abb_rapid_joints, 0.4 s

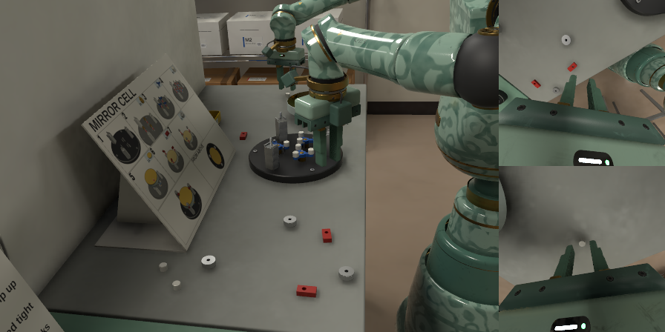R joints 89 45 -104 65 -111 85 -77, 558 -379 37, 0 0 -100, 95 -31 0, 30. L joints 105 72 -102 123 123 -104 36, 384 327 155, 0 0 -100, -73 -68 0, 22. Torso joints 370. Base. Camera 330 1147 587, 21 -85 -48, -98 -20 -8
T_ROB_R: MoveAbsJ [88.9,45.4,-103.6,65.1,-110.9,84.9,-76.7], vmax, fine, tool0;
T_ROB_R: g_MoveTo 30.0;
T_ROB_L: MoveAbsJ [104.9,71.9,-101.9,122.7,123.2,-103.8,36.2], vmax, fine, tool0;
T_ROB_L: g_MoveTo 21.7;
Set_torso [369.6];
Set_base [0.0,0.0,0.0];

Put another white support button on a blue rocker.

T_ROB_R: MoveAbsJ [86.4,44.7,-103.3,63.7,-110.7,82.4,-76.1], vmax, fine, tool0;
Set_base [-0.1,0.0,0.0];
